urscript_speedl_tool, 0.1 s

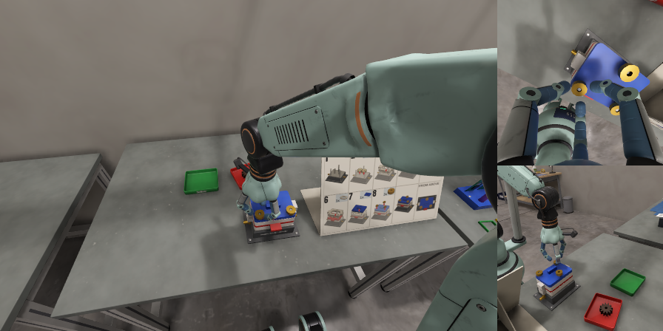R 32 479 312, 0 100 0, 98 0 21, 35, tips 0 -26 146, 22 13 146, -22 13 147. Base. Camera 619, 0 70 71, 100 0 0

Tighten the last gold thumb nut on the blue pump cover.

speedl(in_tool([0.022, 0.024, -0.017, -0.01, 0.01, -1.74]), a=5)
rq_move(193)
set_thumb([0.000, 0.000, 0.000])
set_index([0.000, 0.000, 0.000])
set_middle([0.000, 0.000, 0.000])
set_base([0.000, 0.000, 0.00])
